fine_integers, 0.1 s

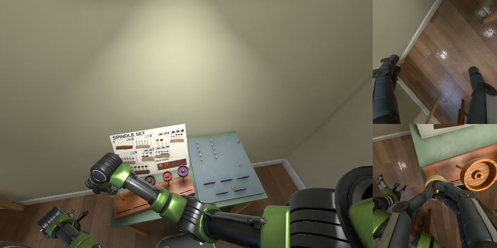R 373 291 1019, 0 0 -100, -6 -100 0, 0, tips 0 -10 146, 12 8 147, -12 7 147. L 322 558 740, 30 29 -91, -71 -57 -42, 126, tips 0 75 145, 12 -74 147, -12 -74 147. Base. Head -9 49. Camera 110 -9 1716, 65 -10 -75, -15 -99 0
37298,29122,101900,31387,-962,15,0,0,-958,14568,1152,768,14695,-1151,704,14696,32205,55845,74039,-24695,11669,-2098,12610,0,7518,14543,1151,-7408,14653,-1152,-7408,14653,0,0,0,-1518,8500

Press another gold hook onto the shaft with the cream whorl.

37297,29121,101914,31389,-963,15,665,0,-1314,14564,1152,1179,14691,-1152,1165,14691,32207,55853,74029,-24681,11667,-2090,12610,0,7518,14543,1152,-7410,14652,-1152,-7410,14652,0,1,1,-1525,8500
